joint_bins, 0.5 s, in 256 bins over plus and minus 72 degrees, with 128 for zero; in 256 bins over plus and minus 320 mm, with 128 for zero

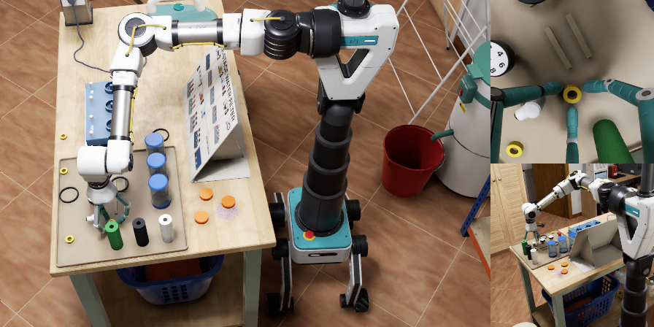R joints 80 98 -106 93 90 -63 -42, 310 -716 877, 0 0 -100, 79 61 0, 33, tips 0 -22 200, 20 11 200, -20 12 199. Torso joints 447. Base. Camera 1321 -378 2414, -62 4 -78, 5 100 1

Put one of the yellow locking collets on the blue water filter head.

128 128 128 128 128 128 128 22 128 132 128 125 127 128 131 126 128 128 128 128 128
